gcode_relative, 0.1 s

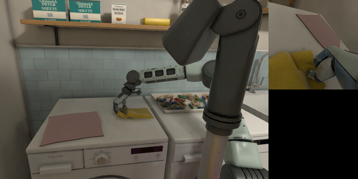R 778 308 863, 2 -5 -100, -32 95 -6, 2, tips 13 31 103, 17 45 105, 3 48 105, -11 42 102, -24 43 92. Camera -96 398 1294, 93 -18 -31, -18 -98 3

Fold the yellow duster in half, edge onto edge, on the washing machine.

G91 G1 X-0.1 Y2.6 Z1.0 A1.6 B0.5 C0.0 S20.0
M100 (thumb) 0.0 -8.0 0.5
M100 (index) 0.5 9.9 0.6
M100 (middle) 0.0 8.2 0.5
M100 (ring) -0.5 9.3 0.8
M100 (little) -1.0 10.1 1.5
